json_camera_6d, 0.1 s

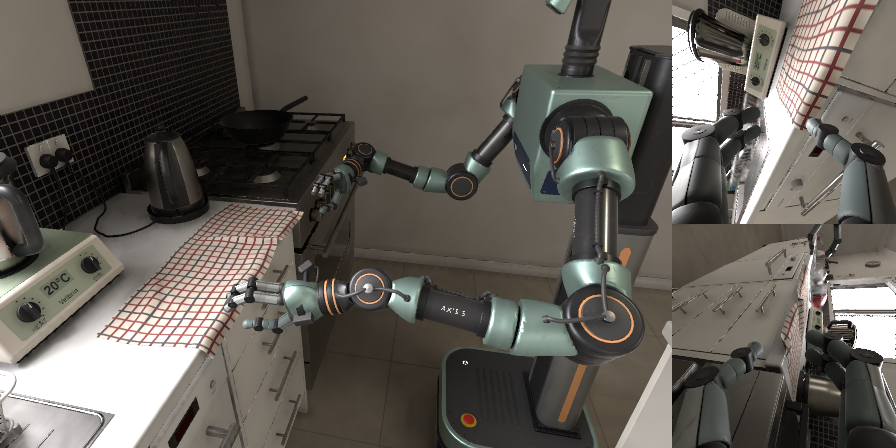R -42 -67 1173, -54 63 -56, -17 -73 -66, 47, tips 0 -32 146, 12 32 147, -12 31 147. L -163 155 711, -95 21 22, 30 70 65, 51, tips 0 34 145, 12 -34 146, -12 -34 147. Camera 1432, -2 -87 -49
{"right": {"position": [-0.042, -0.067, 1.173], "rotation": [0.822, 0.262, -0.506, -0.170, -0.734, -0.657], "gripper": 0.047, "thumb": [0.000, -0.032, 0.146], "index": [0.012, 0.032, 0.147], "middle": [-0.012, 0.031, 0.147]}, "left": {"position": [-0.163, 0.155, 0.711], "rotation": [0.018, -0.681, 0.732, 0.299, 0.702, 0.646], "gripper": 0.051, "thumb": [0.000, 0.034, 0.145], "index": [0.012, -0.034, 0.146], "middle": [-0.012, -0.034, 0.147]}}

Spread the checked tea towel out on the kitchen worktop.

{"right": {"position": [-0.042, -0.067, 1.173], "rotation": [0.822, 0.262, -0.506, -0.171, -0.734, -0.657], "gripper": 0.047, "thumb": [0.000, -0.033, 0.146], "index": [0.012, 0.032, 0.147], "middle": [-0.012, 0.032, 0.147]}, "left": {"position": [-0.158, 0.189, 0.709], "rotation": [0.054, -0.585, 0.810, 0.265, 0.790, 0.553], "gripper": 0.042, "thumb": [0.000, 0.032, 0.145], "index": [0.012, -0.032, 0.146], "middle": [-0.012, -0.032, 0.147]}}
